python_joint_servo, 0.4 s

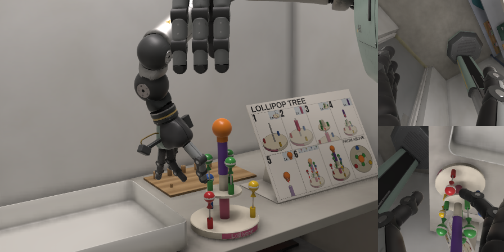R joints 99 4 -128 76 -68 33 -162, 497 -81 177, -33 -11 -94, 75 -64 -19, 54, tips 0 -37 145, 23 100 132, 0 35 147, -23 101 131. L joints 1 134 13 119 -75 44 -140, 390 403 506, 0 0 -100, 0 -100 0, 126, tips 0 76 145, 23 -74 147, 0 -74 147, -23 -74 147. Torso joints 914. Base. Camera 315 1023 562, 16 -96 -23, -99 -15 -4
right.servo_j([1.726, 0.072, -2.232, 1.333, -1.192, 0.575, -2.831])
right.gripper.move(0.054)
right.move_thumb(0.000, -0.037, 0.145)
right.move_index(0.023, 0.100, 0.132)
right.move_middle(0.000, 0.035, 0.147)
right.move_ring(-0.023, 0.101, 0.131)
left.servo_j([0.017, 2.338, 0.231, 2.083, -1.312, 0.767, -2.437])
left.gripper.move(0.126)
left.move_thumb(0.000, 0.076, 0.145)
left.move_index(0.023, -0.074, 0.147)
left.move_middle(0.000, -0.074, 0.147)
left.move_ring(-0.023, -0.074, 0.147)
torso.move(0.914)
base.move(0.000, 0.000, 0.000)

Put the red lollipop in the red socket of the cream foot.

right.servo_j([1.813, -0.015, -2.249, 1.285, -1.201, 0.703, -2.814])
right.gripper.move(0.056)
right.move_index(0.023, 0.103, 0.129)
right.move_ring(-0.023, 0.102, 0.130)
left.servo_j([0.017, 2.342, 0.233, 2.081, -1.313, 0.771, -2.437])
torso.move(0.913)
